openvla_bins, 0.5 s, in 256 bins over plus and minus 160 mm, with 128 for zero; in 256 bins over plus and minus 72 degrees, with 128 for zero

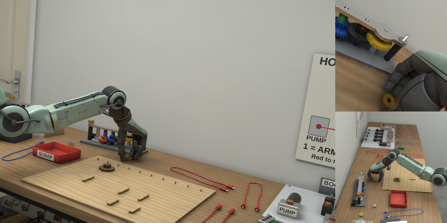R -148 168 1430, -12 98 17, 64 -5 76, 35, tips 19 29 149, 31 83 150, 8 83 150, -13 49 80. Base. Camera 439, 12 -98 -17

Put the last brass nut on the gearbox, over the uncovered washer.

128 128 128 128 128 128 48 129 134 128 128 121 128 128 121 128 128 128 128 128 128 128
